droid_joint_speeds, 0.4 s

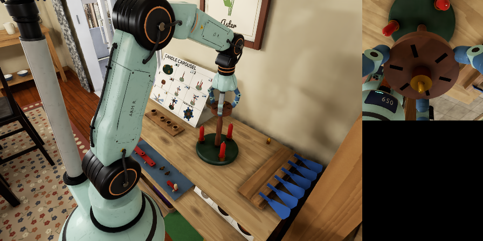R joints -2 13 98 0 62 92, 471 13 249, 1 0 -100, 0 -100 0, 77, tips 0 -48 146, 39 23 146, -40 23 146. Torso joints 298. Base. Camera -120 -402 735, 52 59 -62, 74 -68 -2

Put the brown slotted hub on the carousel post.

[0.00, 0.02, 0.03, 0.00, -0.05, 0.00, 0.56, 0.000, 0.000, 0.000, 0.000, 0.000, 0.000, 0.000, 0.000, 0.000, 0.000, 0.000, 0.000, 0.000]
